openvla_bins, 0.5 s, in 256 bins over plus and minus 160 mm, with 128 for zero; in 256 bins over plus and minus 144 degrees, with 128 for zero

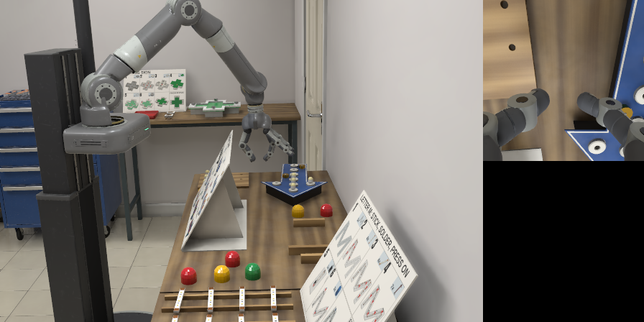R 69 -20 2161, 8 96 28, 99 -5 -12, 29, tips 0 -27 176, 30 124 158, 0 25 177, -30 125 157. Base. Camera 700, -3 -96 -28

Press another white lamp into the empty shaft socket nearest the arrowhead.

48 115 187 128 135 130 48 128 128 128 128 128 128 128 128 128 128 128 128 128 128 128
